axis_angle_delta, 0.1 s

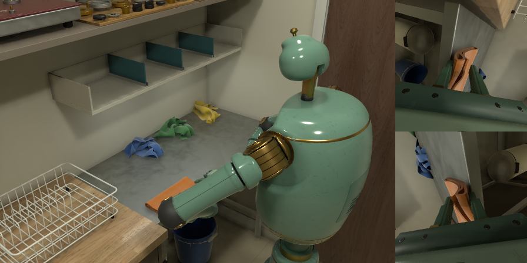R 467 -5 889, 87 0 -50, -50 0 -87, 34. L 466 191 891, 87 0 -49, 49 0 87, 34. Base. Camera -394 1096 1919, 54 -69 -48, -79 -62 -1

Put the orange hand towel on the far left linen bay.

right position: 0.2 0.0 0.4; rotation: 0.01 1.00 -0.01 8.0; gripper: 3.1
left position: 0.1 0.0 0.4; rotation: 0.01 1.00 -0.01 8.0; gripper: 3.1
